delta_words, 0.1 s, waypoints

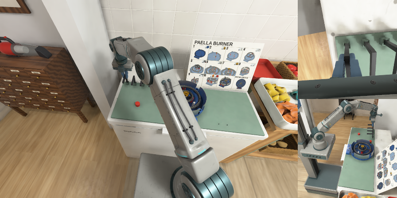R -152 562 632, 1 100 9, 99 0 -14, 10. Base. Camera 660, 0 78 62, 100 0 0

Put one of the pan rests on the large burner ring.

R right 2 up 79 near 2 tipaway 0 close 10 B500500500
